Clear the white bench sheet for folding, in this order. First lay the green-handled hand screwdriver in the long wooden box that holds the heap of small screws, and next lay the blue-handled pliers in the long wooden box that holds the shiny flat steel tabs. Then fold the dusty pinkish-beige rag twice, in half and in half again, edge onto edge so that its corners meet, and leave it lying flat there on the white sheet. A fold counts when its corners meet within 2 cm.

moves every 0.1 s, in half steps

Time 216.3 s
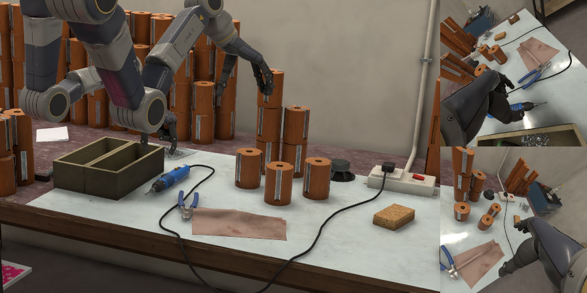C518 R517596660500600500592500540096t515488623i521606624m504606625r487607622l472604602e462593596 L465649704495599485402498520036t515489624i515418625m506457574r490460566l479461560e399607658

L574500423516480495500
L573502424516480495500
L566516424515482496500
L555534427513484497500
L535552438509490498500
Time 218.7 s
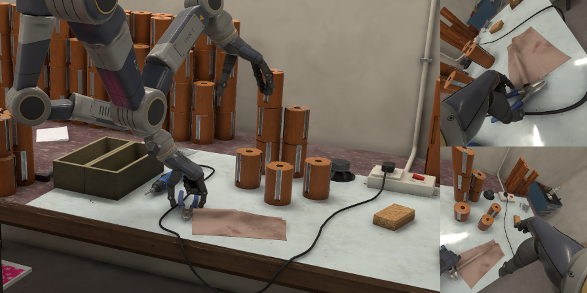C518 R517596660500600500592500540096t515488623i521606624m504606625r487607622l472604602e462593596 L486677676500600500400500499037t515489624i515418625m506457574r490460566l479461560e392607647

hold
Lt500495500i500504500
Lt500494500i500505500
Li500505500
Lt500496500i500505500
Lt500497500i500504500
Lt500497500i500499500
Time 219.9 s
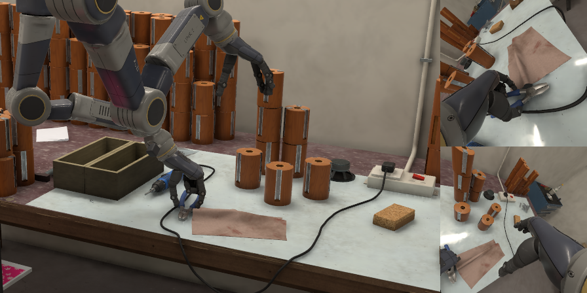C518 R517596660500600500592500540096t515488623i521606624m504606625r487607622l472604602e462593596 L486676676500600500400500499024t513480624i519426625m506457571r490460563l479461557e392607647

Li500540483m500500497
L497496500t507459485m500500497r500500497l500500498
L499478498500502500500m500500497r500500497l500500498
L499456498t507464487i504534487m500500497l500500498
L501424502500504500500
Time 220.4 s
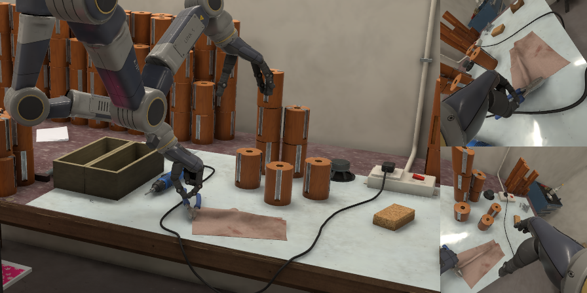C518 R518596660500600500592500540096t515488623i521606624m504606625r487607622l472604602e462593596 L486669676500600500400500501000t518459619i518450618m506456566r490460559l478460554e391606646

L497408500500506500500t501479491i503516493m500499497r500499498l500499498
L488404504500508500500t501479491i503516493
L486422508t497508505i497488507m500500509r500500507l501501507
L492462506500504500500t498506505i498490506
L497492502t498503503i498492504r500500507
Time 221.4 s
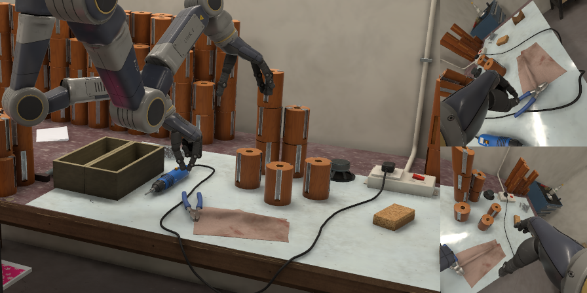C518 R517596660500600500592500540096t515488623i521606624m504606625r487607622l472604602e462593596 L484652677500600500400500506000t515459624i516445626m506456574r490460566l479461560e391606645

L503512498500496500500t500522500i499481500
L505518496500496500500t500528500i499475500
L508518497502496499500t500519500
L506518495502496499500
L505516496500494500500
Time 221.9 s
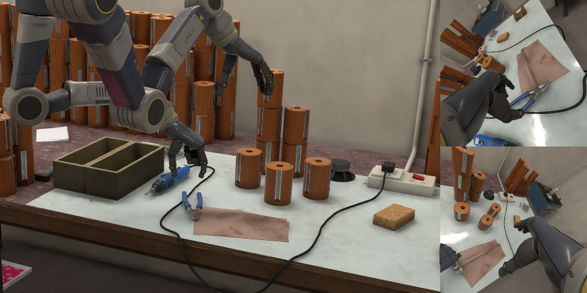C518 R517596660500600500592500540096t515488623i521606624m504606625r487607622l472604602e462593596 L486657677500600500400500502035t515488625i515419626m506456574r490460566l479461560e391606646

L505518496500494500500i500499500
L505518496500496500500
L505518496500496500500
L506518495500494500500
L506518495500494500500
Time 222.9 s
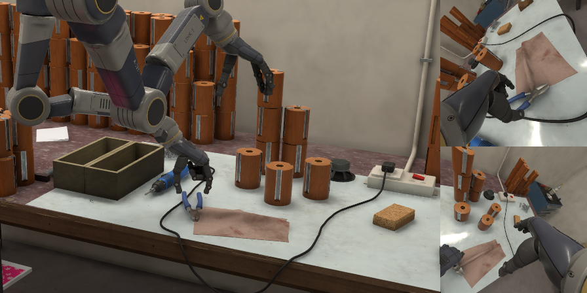C518 R517596660500600500592500540096t515488623i521606624m504606625r487607622l472604602e462593596 L490667676500600500400500492036t515488625i515418626m506456574r490460566l479461560e392607648

L505520496500496500500
L503524498
L502526499
L499528498
L499528498
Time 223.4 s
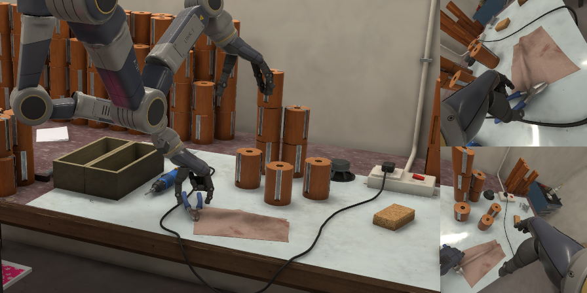C518 R517596660500600500592500540096t515488623i521606624m504606625r487607622l472604602e462593596 L490675676500600500400500491036t515488625i515418626m506456574r490460566l479461560e393607650

L499528498
L499520498
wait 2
Li500499500
Lt500498500i500501500
Lt500495500i500505500
L498498497
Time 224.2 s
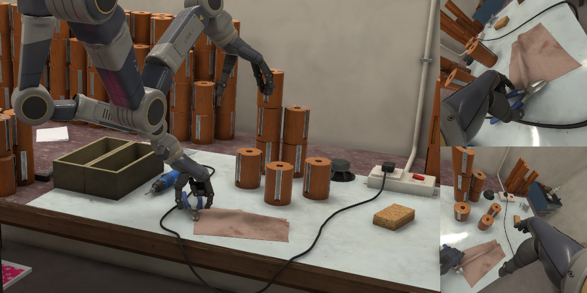C518 R517596660500600500592500540096t515488623i521606624m504606625r487607622l472604602e462593596 L491678676500600500400500491035t515488625i515419625m506456574r490460566l479461560e393607651

Li500505500
Lt500501500i500505500
Li500505500
Li500505500
Lt501489498i501510498l500500499
Lt502472494i503526493m500500497r500500497l500500497
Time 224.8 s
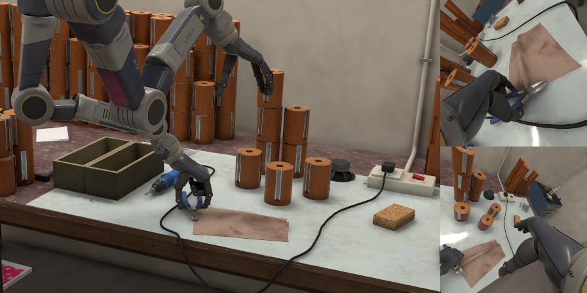C518 R518596660500600500592500540096t515488623i521606624m504606625r487607622l472604602e462593596 L491678675500600500400500491030t515486625i515426626m506456574r490460566l479461560e393607650

Lt504458487i506539485
Lt504457485i506540483m500500497r500500497
L500486500i507541483m500500497r500500497l501500498
L500468500t504457485m500500497l501499498
L500450500i506542482m500500497r500500497l501499498
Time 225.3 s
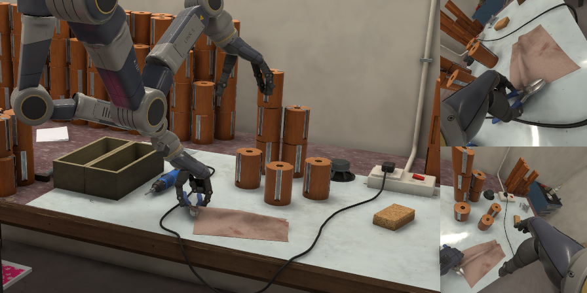C518 R518596660500600500592500540096t515488623i521606624m504606625r487607622l472604602e462593597 L490675675500600500400500491025t515482624i515427625m506456569r490460561l479460556e393607650

L497440500t504457484i507542482m500500497r500500497l500500498
L499444498500498500500
L499458498m500500497r500499497l500500498
L499474498
Lm500500497l500499498
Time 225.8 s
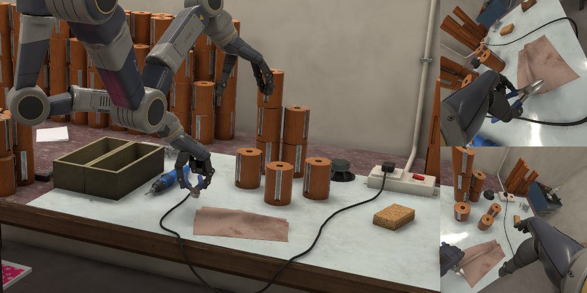C518 R517596660500600500592500540096t515488623i521606624m504606625r487607622l472604602e462593597 L490663675500600500401500490025t514482624i515427625m506456565r490459558l479460553e392607648

hold
Lm500499498r499499499
hold
L489488506500504500500r500499499l500499499
L473474518500508500500
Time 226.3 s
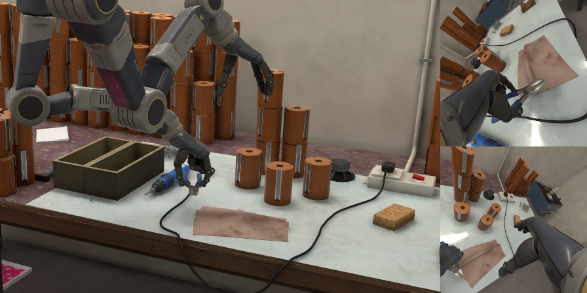C518 R518596660500600500592500540096t515488623i521606624m504606625r487607622l472604602e462593597 L489661677500600500400500492026t514482624i515427625m506455562r490458556l478459551e391607648

L454458533502514499500
L439446545500518500500
L426446552500520500500
L420450557500522500500
L415462560501520502500
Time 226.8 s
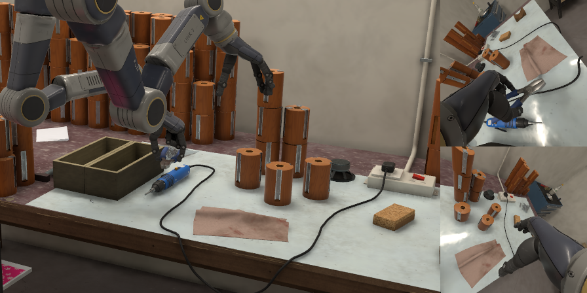C518 R517596660500600500592500540096t515488623i521606624m504606625r487607622l472604602e462593597 L470648690501600500400501509026t514482624i515427625m506455562r490458556l478458551e390606642

L413472564501518502500
L410484564498518501500
L409492565498516501500
L408498568498514501500
L407498566500514503500
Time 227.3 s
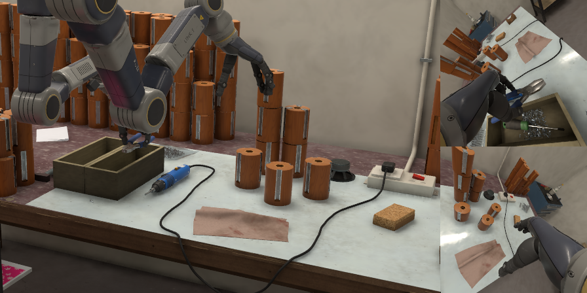C518 R517596660500600500592500540096t515488623i521606624m504606625r487607622l472604602e462593596 L446646709501600500403501524026t514482624i515427625m506455562r490458556l478458551e397607647

L409498565501514502500
L409498565501514502500
L409498565500514503500
L409498565498514501500e502492582
L423508557489512506500
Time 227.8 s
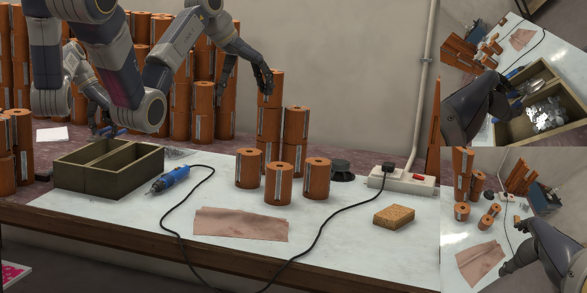C518 R517596660500600500592500540096t515488623i521606624m504606625r487607622l472604602e462593596 L422646727500600499407501537026t514482624i515427625m506455562r490458556l478458551e401607665

L444520545474510512500
L470528530462506516500
L489532516457502520500
L499538506460500520500
L502544503467500516500
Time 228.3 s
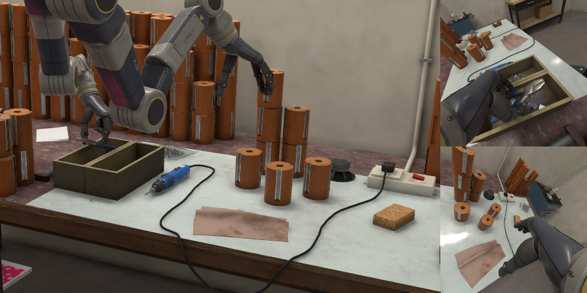C518 R518596660500600500592500540096t515488623i521606624m504606625r487607622l472604602e462593596 L416656732484592464408500540026t514482624i515427625m506455562r490458556l478458551e401599689

L500542500477500510500
L499534498491500505500
L499522496498500501500
hold
hold
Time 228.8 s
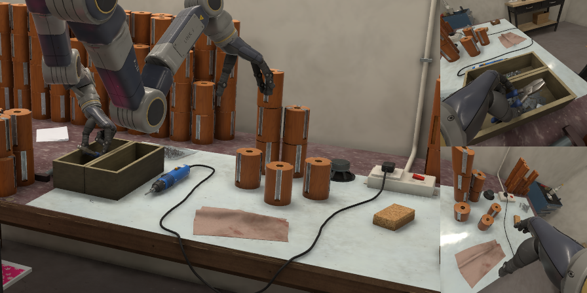C518 R518596660500600500592500540096t515488623i521606624m504606625r487607622l472604602e462593596 L416663732481588457408500540026t514482624i515426625m506455562r490458556l478458551e401594697

hold
hold
hold
hold
hold
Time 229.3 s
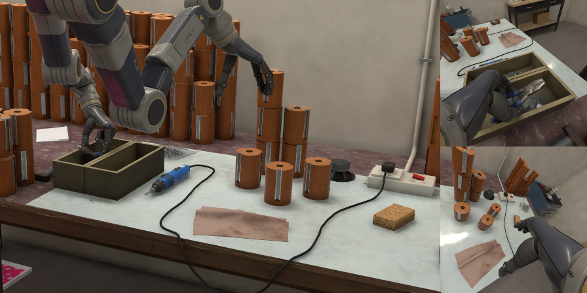C518 R517596660500600500592500540096t515488623i521606624m504606625r487607622l472604602e462593596 L416663732481588457408500540026t514482624i515426625m506455562r490458556l478458551e401594697

hold
hold
hold
hold
hold
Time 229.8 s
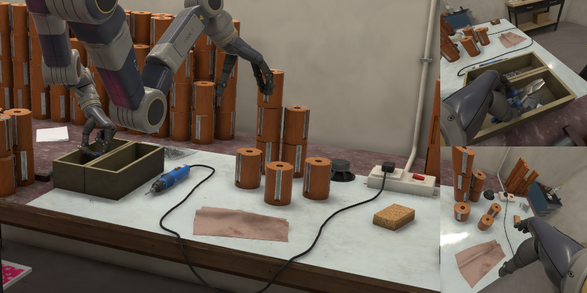C518 R517596660500600500592500540096t515488623i521606624m504606625r487607622l472604602e462593596 L416663732481588457408500540026t514482624i515426625m506455562r490458556l478458551e401594697

hold
hold
hold
hold
hold
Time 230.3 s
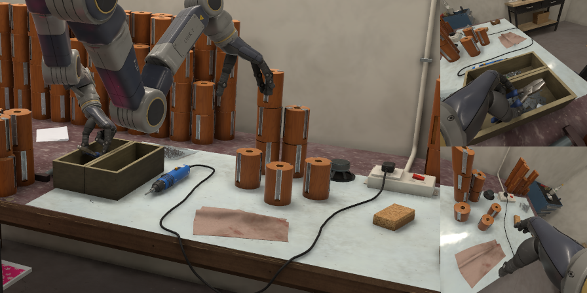C518 R517596660500600500592500540096t515488623i521606624m504606625r487607622l472604602e462593596 L416663732481588457408500540026t514482624i515426625m506455562r490458556l478458551e401594697

hold
hold
hold
hold
hold
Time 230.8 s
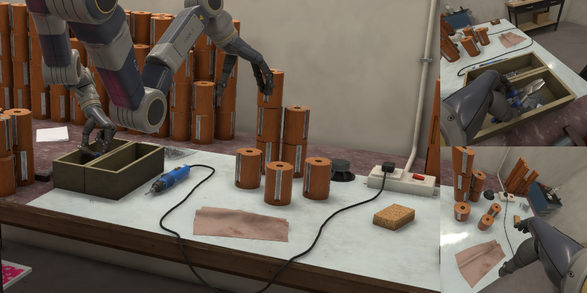C518 R517596660500600500592500540096t515488623i521606624m504606625r487607622l472604602e462593596 L416663732481588457408500540026t514482624i515426625m506455562r490458556l478458551e401594697

hold
hold
hold
hold
hold
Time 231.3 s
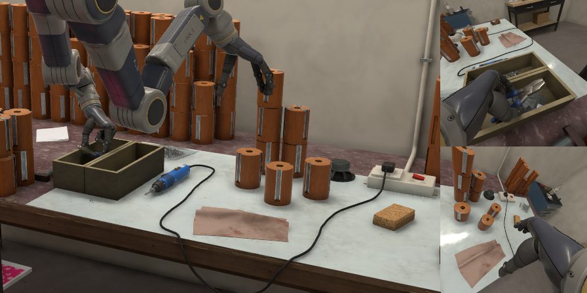C518 R517596660500600500592500540096t515488623i521606624m504606625r487607622l472604602e462593596 L416663732481588457408500540026t514482624i515426625m506455562r490458556l478458551e401594697

hold
hold
hold
hold
hold
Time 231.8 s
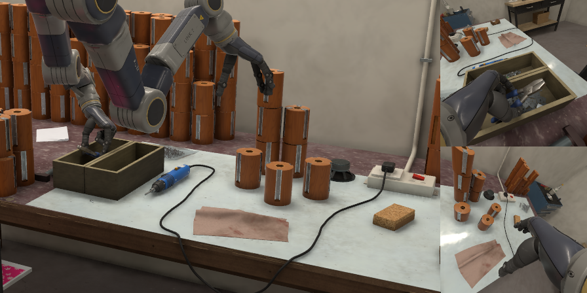C518 R517596660500600500592500540096t515488623i521606624m504606625r487607622l472604602e462593596 L416663732481588457408500540026t514482624i515426625m506455562r490458556l478458551e401594697

hold
hold
hold
hold
hold
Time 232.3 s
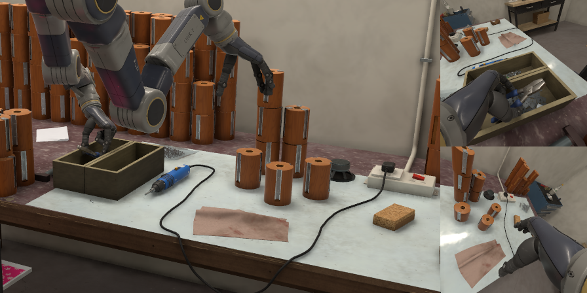C518 R517596660500600500592500540096t515488623i521606624m504606625r487607622l472604602e462593596 L416663732481588457408500540026t514482624i515426625m506455562r490458556l478458551e401594697

hold
hold
hold
hold
hold
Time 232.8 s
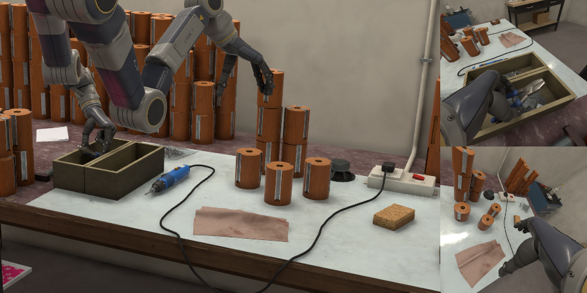C518 R517596660500600500592500540096t515488623i521606624m504606625r487607622l472604602e462593596 L416663732481588457408500540026t514482624i515426625m506455562r490458556l478458551e401594697

hold
hold
hold
hold
hold
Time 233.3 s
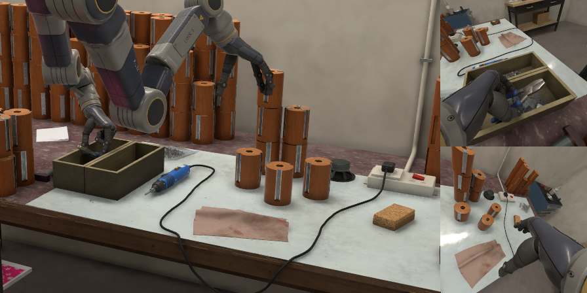C518 R517596660500600500592500540096t515488623i521606624m504606625r487607622l472604602e462593596 L416663732481588457408500540026t514482624i515426625m506455562r490458556l478458551e401594697

hold
hold
hold
hold
hold
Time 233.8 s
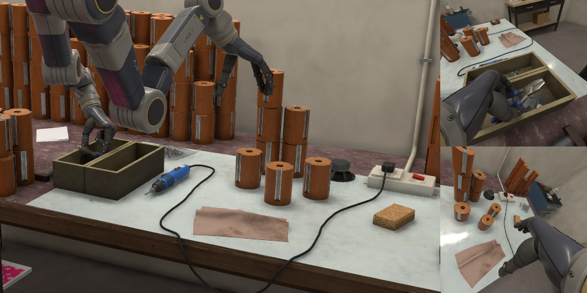C518 R517596660500600500592500540096t515488623i521606624m504606625r487607622l472604602e462593596 L416663732481588457408500540026t514482624i515426625m506455562r490458556l478458551e401594697

hold
hold
hold
hold
L499498498t503476494i503525493
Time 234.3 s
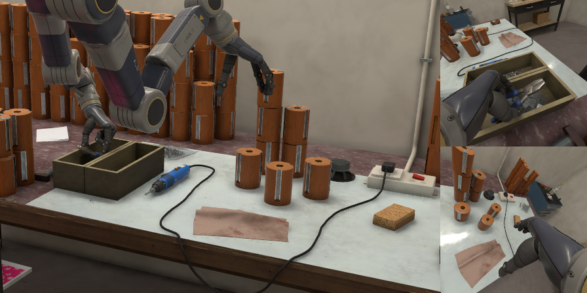C518 R517596660500600500592500540096t515488623i521606624m504606625r487607622l472604602e462593596 L416663732481588457408500540026t514482624i515426625m506455562r490458556l478458551e401594697

Lt500498500i500503500
Lt500501500i500499500
Lt500503500i500498500
Lt500504500i501497500
Lt500507500i500495500m500501502r500501502l500501501
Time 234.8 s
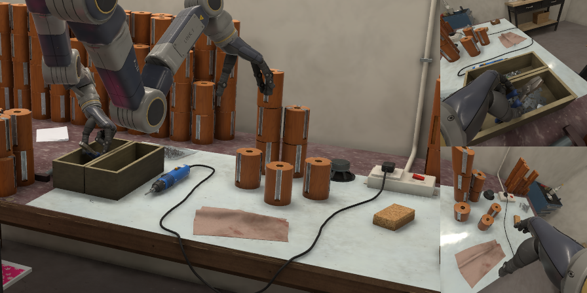C518 R517596660500600500592500540096t515488623i521606624m504606625r487607622l472604602e462593596 L416663732481588457408500540028t515482624i515424626m506455562r490458556l478458551e401594697

Lm500501506r500501504l500502504
Lt500506500i500494499m500500507r500503505l501503504
Lt500507500i500493499m500500506r500501506l501501505
Li500492499m500500506
Lt500508500r500499503l500500503
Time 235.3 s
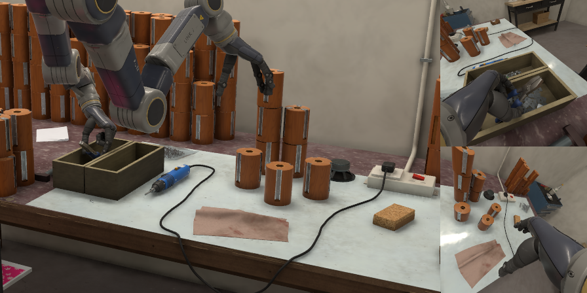C518 R517596660500600500592500540096t515488623i521606624m504606625r487607622l472604602e462593596 L416663732481588457408500540027t515482624i515423625m506456572r491460563l479460557e401594697

Li500491499m500500503r500500502
Lt501510501i500490500r500500502l500500502
Lm500500501
L499488496t500511500i499489500
L499464496i499489500
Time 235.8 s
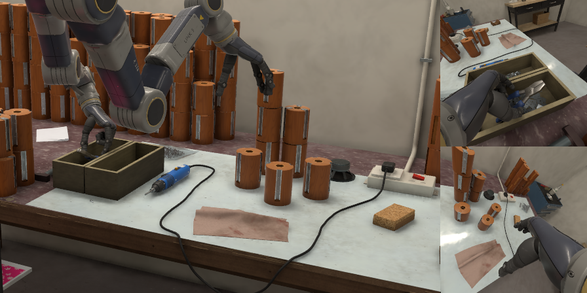C518 R517596660500600500592500540096t515488623i521606624m504606625r487607622l472604602e462593596 L416661732481588457408500540033t515485625i515418625m506456574r491460565l479461559e401594697

L502452496503500500500t500510499
L505454494506500498500t500504500i499498500
L504458492508500497500t500496500i500504500
L504460492508500497500t500493500i500505500e469512479
L507460490508500497500i501505500e444510480
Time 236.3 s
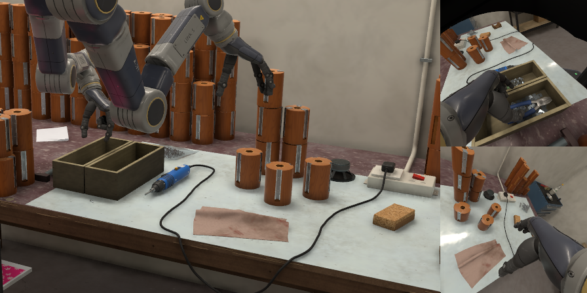C518 R518596660500600500592500540096t515488623i521606624m504606625r487607622l472604602e462593596 L417649731483591463409499540036t515487624i515416625m506456574r491460565l479461559e399598690

L511464481512500493500i500505500e454514470
L516466478518500491500t501492500i501510500m500500499e477518460
L512478483512500493500t500500501i500502500m500500501e491512472
Lt501492499i501509499m500500499
Lt500503500i500497500m500500501
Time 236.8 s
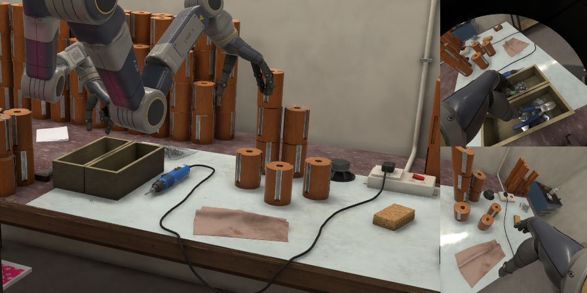C518 R518596660500600500592500540096t515488623i521606624m504606625r487607622l472604602e462593596 L420643728487595472409500540025t515481624i515426625m506456574r491460565l479461559e392601683

Li500498500
hold
hold
hold
hold
hold
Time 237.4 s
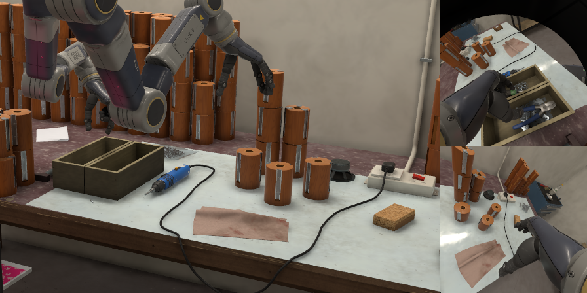C518 R517596660500600500592500540096t515488623i521606624m504606625r487607622l472604602e462593596 L420643728488595472409500540031t515485624i515422625m506456575r491460565l479461559e392601683

Lt500503501i500495501m500500504r500500502
Lt500511501i502487501m499499520r499501514l501502506
Lt500520500i504478500m498478541r498489539l501500526
Lt500523498i505479498m498445544r495456553l497477546
Lt500517498i504488499m499446530r498433540l492442539
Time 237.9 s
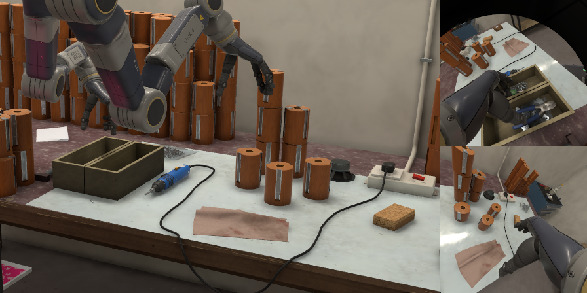C518 R517596660500600500592500540096t515488623i521606624m504606625r487607622l472604602e462593596 L420643728488595472409500540080t515506624i519398625m504423622r487438615l478453597e392601683

Lt500509498i502493498m500460510r499449518l492440519
Lm500481500r501472501l495459499
Lr501490499l499482494
Lr500494499
Lm500499500l501496498
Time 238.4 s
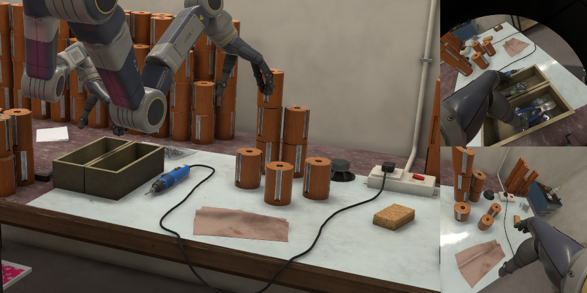C518 R517596660500600500592500540096t515488623i521606624m504606625r487607622l472604602e462593596 L420643728488595472409500540096t515512623i521394624m504394625r488393622l472398603e392601683

hold
hold
hold
Le491498502
hold
